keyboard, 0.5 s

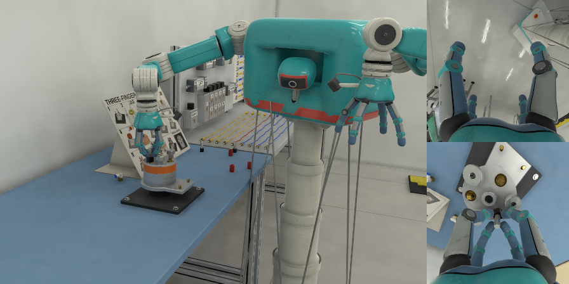R -177 385 1272, 4 100 3, -52 5 -85, 19, tips 0 -19 123, 17 0 123, 0 14 122, -15 0 122. L 348 231 949, 0 100 0, -71 0 71, 126, tips 0 73 123, 73 0 123, 0 -73 123, -73 0 123. Base. Camera 536, 1 26 96, 100 -3 0

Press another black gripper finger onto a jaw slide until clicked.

R> r8 s1 z7 thumb 0 2 -1 middle 0 -1 0 ring 1 0 1
